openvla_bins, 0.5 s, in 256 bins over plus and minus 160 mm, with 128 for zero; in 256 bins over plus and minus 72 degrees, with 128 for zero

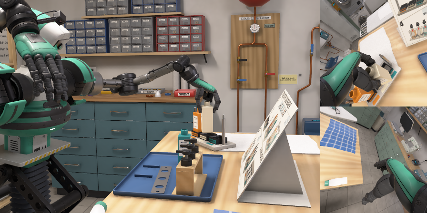R -243 -29 829, 3 99 16, 68 10 -73, 96, tips 15 -12 123, 21 106 124, 4 106 125, -13 107 122, -28 104 102. L 197 13 1585, 2 99 16, -100 3 -3, 39, tips 14 -19 124, 24 -72 126, 6 -73 126, -10 -43 56, -22 -42 51. Camera 435, -2 -99 -16

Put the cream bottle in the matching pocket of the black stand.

128 128 128 128 128 128 255 128 128 128 128 128 128 128 128 128 128 128 128 128 128 128 136 125 169 127 95 123 63 128 128 128 128 128 128 128 128 128 128 128 128 128 128 128
